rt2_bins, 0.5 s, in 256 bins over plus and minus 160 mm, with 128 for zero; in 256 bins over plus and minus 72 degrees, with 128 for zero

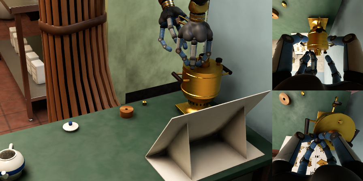R 686 -64 269, 0 0 -100, 87 49 0, 20, tips 0 -19 178, 20 -2 178, 4 20 179, -20 3 178. L 527 80 268, 66 -32 -68, -14 84 -53, 95, tips 0 57 179, 57 0 178, 0 -57 179, -57 0 179. Base. Camera 1418 -1289 908, -56 67 -48, 76 65 3

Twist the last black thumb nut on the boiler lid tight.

0 128 127 128 128 128 114 248 128 128 128 128 130 127 126 128 127 128 126 127 128 128 128 128 128 128 131 128 128 128 128 128 128 128 128 128 128 128 128 128 128 128
